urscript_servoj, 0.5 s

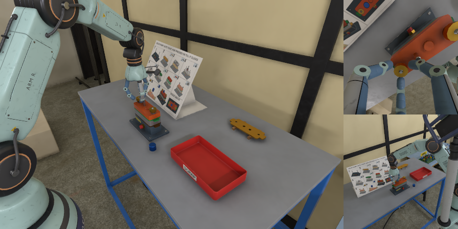R joints -38 29 88 -4 59 -168, 431 332 129, 0 0 -100, -89 -46 0, 37, tips 0 -26 147, 23 13 147, -23 13 146. Torso joints 307. Base. Camera 185 -496 568, 37 76 -53, 89 -46 -4
servoj([-0.6580, 0.5113, 1.5311, -0.0674, 1.0229, -2.9244])
rq_move(189)
set_thumb([0.000, -0.026, 0.147])
set_index([0.023, 0.013, 0.147])
set_middle([-0.023, 0.013, 0.146])
set_torso([0.307])
set_base([0.000, 0.000, 0.0000])

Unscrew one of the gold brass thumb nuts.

rq_move(179)
set_thumb([0.000, -0.029, 0.147])
set_index([0.026, 0.015, 0.147])
set_middle([-0.025, 0.014, 0.146])
set_base([0.000, 0.000, -0.0001])
